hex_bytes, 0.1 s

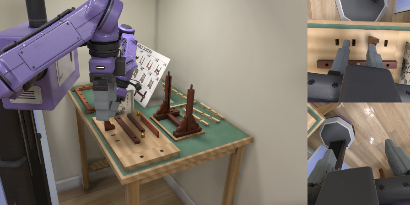R -103 284 584, 0 100 0, -2 0 -100, 94. L -169 540 1046, -32 94 -12, -33 0 94, 34. Base. Camera 653, 1 43 90, 100 -3 0

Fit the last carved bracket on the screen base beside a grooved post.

8058027FE800800800000800800800800800800A3F80080088D
